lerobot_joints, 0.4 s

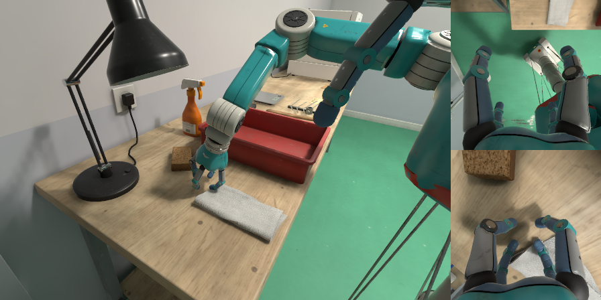R joints 86 62 -110 90 -100 55 97, 527 -393 23, 20 -21 -96, -68 68 -29, 43, tips 0 -29 123, 29 0 123, 0 28 123, -28 0 123. L joints 119 24 -76 71 -62 98 -16, 418 -28 362, 0 0 -100, 0 -100 0, 126, tips 0 73 123, 73 0 123, 0 -73 123, -73 0 123. Torso joints 476. Camera 610 115 422, -23 -83 -50, -97 24 5
{"right_j1.pos": 85.9, "right_j2.pos": 62.3, "right_j3.pos": -110.2, "right_j4.pos": 90.1, "right_j5.pos": -99.9, "right_j6.pos": 54.9, "right_j7.pos": 96.6, "right_grip.pos": 34, "right_thumb_x.pos": 0.0, "right_thumb_y.pos": -28.5, "right_thumb_z.pos": 123.2, "right_index_x.pos": 28.7, "right_index_y.pos": 0.0, "right_index_z.pos": 122.7, "right_middle_x.pos": 0.0, "right_middle_y.pos": 28.3, "right_middle_z.pos": 123.2, "right_ring_x.pos": -28.3, "right_ring_y.pos": 0.0, "right_ring_z.pos": 122.7, "left_j1.pos": 119.1, "left_j2.pos": 24.2, "left_j3.pos": -75.7, "left_j4.pos": 70.6, "left_j5.pos": -62.0, "left_j6.pos": 98.0, "left_j7.pos": -16.1, "left_grip.pos": 100, "left_thumb_x.pos": 0.0, "left_thumb_y.pos": 72.7, "left_thumb_z.pos": 123.1, "left_index_x.pos": 72.8, "left_index_y.pos": 0.0, "left_index_z.pos": 123.1, "left_middle_x.pos": 0.0, "left_middle_y.pos": -72.8, "left_middle_z.pos": 123.1, "left_ring_x.pos": -72.8, "left_ring_y.pos": 0.0, "left_ring_z.pos": 123.1, "t1.pos": 475.8}

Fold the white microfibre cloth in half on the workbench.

{"right_j1.pos": 85.7, "right_j2.pos": 64.4, "right_j3.pos": -110.7, "right_j4.pos": 92.4, "right_j5.pos": -101.2, "right_j6.pos": 54.4, "right_j7.pos": 97.3, "right_grip.pos": 35, "right_thumb_x.pos": 0.0, "right_thumb_y.pos": -28.4, "right_thumb_z.pos": 123.2, "right_index_x.pos": 28.4, "right_index_y.pos": 0.0, "right_index_z.pos": 122.9, "right_middle_x.pos": 0.0, "right_middle_y.pos": 28.8, "right_middle_z.pos": 123.0, "right_ring_x.pos": -28.6, "right_ring_y.pos": 0.0, "right_ring_z.pos": 123.0, "left_j1.pos": 119.1, "left_j2.pos": 24.2, "left_j3.pos": -75.7, "left_j4.pos": 70.5, "left_j5.pos": -62.0, "left_j6.pos": 98.0, "left_j7.pos": -16.1, "left_grip.pos": 100, "left_thumb_x.pos": 0.0, "left_thumb_y.pos": 72.7, "left_thumb_z.pos": 123.1, "left_index_x.pos": 72.8, "left_index_y.pos": 0.0, "left_index_z.pos": 123.1, "left_middle_x.pos": 0.0, "left_middle_y.pos": -72.8, "left_middle_z.pos": 123.1, "left_ring_x.pos": -72.8, "left_ring_y.pos": 0.0, "left_ring_z.pos": 123.1, "t1.pos": 475.8}
